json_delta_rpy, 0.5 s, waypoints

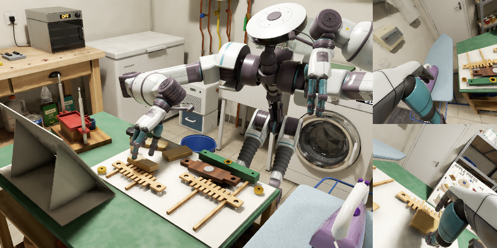R 779 -228 71, 30 -6 -95, 95 -11 30, 42, tips 21 15 153, 21 101 155, 9 54 93. L 514 251 286, 0 0 -100, -94 -34 0, 119, tips 21 14 152, 30 -130 154, 6 -130 154. Camera 1583 394 684, -78 -44 -44, -50 87 3

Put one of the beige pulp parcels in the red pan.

{"right": {"position": {"x": 1.1, "y": 1.0, "z": -18.0}, "rotation": {"roll": 0.1, "pitch": 0.0, "yaw": 0.0}, "thumb": {"thumb_x": -0.1, "thumb_y": 0.2, "thumb_z": 0.0}, "index": {"index_x": -0.2, "index_y": -0.1, "index_z": 0.0}, "middle": {"middle_x": 0.0, "middle_y": 0.0, "middle_z": 0.1}}, "left": {"position": {"x": 0.0, "y": 0.6, "z": -0.3}}}
